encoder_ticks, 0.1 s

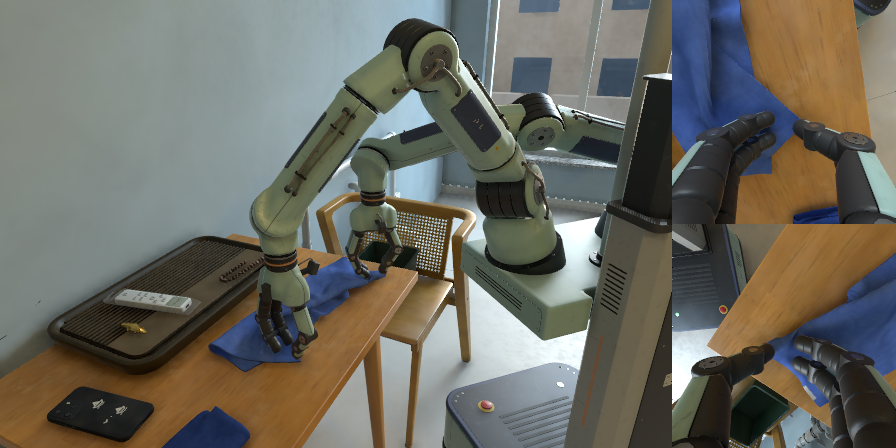R joints -88 86 -31 48 5 85 -41, 227 474 780, 0 0 -100, 16 99 0, 23, tips 0 -24 176, 15 22 177, -15 22 178. L joints 127 19 36 105 -28 47 -66, 2 743 780, 0 0 -100, -87 -49 0, 22, tips 0 23 177, 15 -21 178, -15 -22 178. Torso joints 399. Camera -782 873 1384, 87 -26 -41, -30 -95 -4
1047,3028,1693,2597,2100,3016,1581,23,0,-24,176,15,22,177,-15,22,178,3488,2266,2463,3240,1731,2582,1293,22,0,23,177,15,-21,178,-15,-22,178,399

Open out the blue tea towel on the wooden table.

1047,3029,1693,2596,2100,3016,1580,23,0,-24,176,15,22,178,-15,22,178,3463,2266,2435,3239,1744,2577,1287,22,0,23,176,15,-21,178,-15,-22,178,400
